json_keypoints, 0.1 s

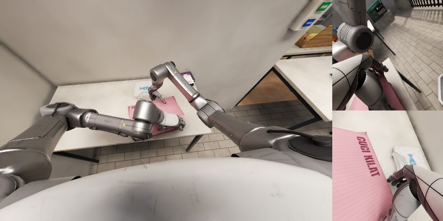R 583 -13 92, -33 -30 -90, 67 60 -44, 104, tips 9 -7 134, 25 112 135, 6 112 135, -11 113 132. L 340 -62 156, 7 1 -100, 1 100 2, 104, tips 9 10 133, 25 -111 135, 7 -112 136, -12 -113 131. Base. Camera 123 -8 723, 51 -7 -86, -13 -99 0
{"right": {"points": [622.3, 22.9, 199.5, 541.8, -49.6, 119.0, 624.3, 24.5, 64.6], "thumb": [9.1, -7.4, 133.5], "index": [25.0, 112.4, 134.7], "middle": [6.2, 112.2, 135.3], "ring": [-11.5, 112.8, 131.7]}, "left": {"points": [332.0, -63.7, 275.4, 340.4, 0.0, 156.6, 339.4, -123.7, 154.7], "thumb": [8.7, 10.4, 132.9], "index": [25.3, -111.3, 135.2], "middle": [6.9, -112.2, 135.5], "ring": [-11.6, -113.2, 131.1]}, "base": [0.0, 0.0, 0.000]}

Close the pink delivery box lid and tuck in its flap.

{"right": {"points": [622.4, 22.8, 199.5, 542.2, -49.4, 118.7, 624.4, 24.4, 64.7], "thumb": [9.7, -6.4, 133.8], "index": [25.1, 112.7, 135.3], "middle": [6.1, 112.0, 135.3], "ring": [-11.5, 112.7, 131.7]}, "left": {"points": [334.5, -62.5, 269.7, 343.7, 0.6, 150.9, 342.8, -122.5, 149.2], "thumb": [8.7, 10.9, 133.0], "index": [25.4, -112.8, 135.4], "middle": [6.9, -112.3, 135.5], "ring": [-11.5, -113.2, 131.2]}, "base": [-0.1, -0.2, 0.000]}
